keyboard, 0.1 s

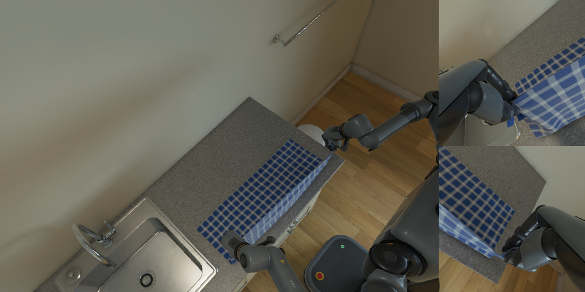R 358 1157 643, 23 97 -13, -68 25 68, 0, tips 14 40 123, 24 49 125, 6 51 126, -13 48 121. L -62 1159 255, 0 100 1, 71 1 -70, 0, tips 15 -42 123, 24 -50 125, 6 -50 125, -13 -47 121. Camera 2276, -9 86 50, 99 11 0

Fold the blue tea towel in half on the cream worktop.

R> a9 f13 w10 i1 j3 L> a10 f12 w9
